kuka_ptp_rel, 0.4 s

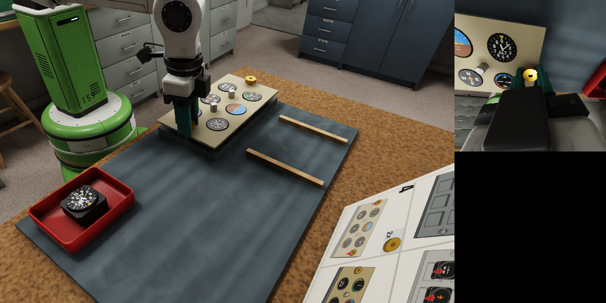R joints 85 72 -103 110 68 -85 14, 732 -279 64, 0 0 -100, 25 -97 0, 29. Torso joints 474. Camera 1037 -670 421, -35 66 -66, 87 50 4

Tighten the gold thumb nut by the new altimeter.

PTP_REL {A1 0.47, A2 -4.08, A3 3.16, A4 -0.15, A5 -2.72, A6 -4.33, A7 30.77}
GRIP(24.8)
